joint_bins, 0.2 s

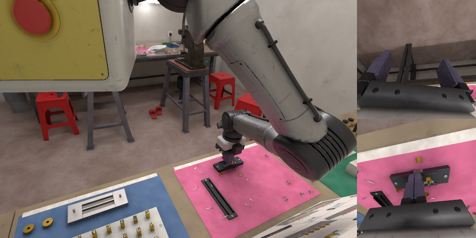R joints -28 39 2 101 37 -71 -12, 231 -458 32, 0 0 -100, 32 -95 0, 0. L joints 34 22 -40 86 37 -100 35, 537 187 182, 0 0 -100, 0 -100 0, 94. Torso joints 546. Base. Camera -339 -189 554, 86 -11 -51, -10 -99 3

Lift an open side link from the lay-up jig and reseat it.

128 128 128 128 128 128 128 41 128 128 128 128 128 128 128 255 128 128 128 128
